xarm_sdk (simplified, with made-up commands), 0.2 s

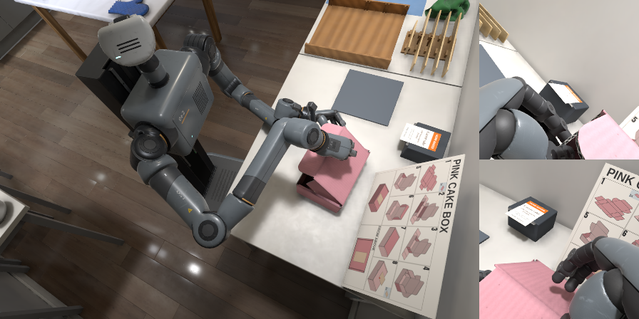R 602 11 984, -6 34 -94, 100 0 -7, 57, tips 17 10 123, 27 83 125, 6 83 125, -13 40 67. L 617 109 914, 74 -63 -24, -65 -76 0, 1, tips 19 -36 123, 24 -54 124, 6 -53 126, -14 -43 56. Base. Camera 563 -433 1768, -28 37 -89, 93 32 -17
right.set_servo_cartesian([602.0, 10.9, 983.5, -175.8, -20.0, 88.5])
right.set_gripper_position(501)
right.move_thumb(17.0, 10.0, 123.4)
right.move_index(26.8, 82.7, 125.0)
right.move_middle(5.6, 83.4, 124.6)
right.move_ring(-13.1, 40.2, 66.5)
left.set_servo_cartesian([617.0, 109.0, 913.6, -179.2, -76.2, -41.1])
left.set_gripper_position(6)
left.move_thumb(18.5, -36.4, 122.9)
left.move_index(24.1, -54.0, 124.4)
left.move_middle(5.6, -53.0, 125.6)
left.move_ring(-13.6, -43.1, 56.4)
base.move(0.0, 0.0, 0.0)

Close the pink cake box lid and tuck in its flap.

right.set_servo_cartesian([593.5, 12.4, 976.4, -176.6, -20.1, 83.2])
right.set_gripper_position(496)
right.move_thumb(17.0, 10.6, 123.5)
right.move_index(27.2, 82.7, 125.1)
right.move_middle(5.6, 83.6, 124.9)
right.move_ring(-13.3, 40.2, 66.6)
left.set_servo_cartesian([617.3, 108.5, 912.9, -180.1, -76.1, -40.6])
left.set_gripper_position(3)
left.move_thumb(18.5, -41.4, 121.9)
left.move_index(24.1, -53.0, 124.4)
left.move_middle(5.6, -48.0, 123.5)
left.move_ring(-13.5, -43.2, 56.4)
base.move(0.1, 0.0, 0.0)
